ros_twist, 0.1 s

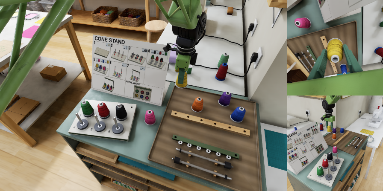R 999 -139 181, 1 0 -100, 100 9 1, 45. Camera 435 -260 683, 60 34 -73, 44 -90 -6

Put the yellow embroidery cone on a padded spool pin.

twist: {linear: {x: -0.129, y: 0.161, z: -0.001}, angular: {x: 0.00, y: 0.00, z: 0.00}}
gripper: {position: 0.037}
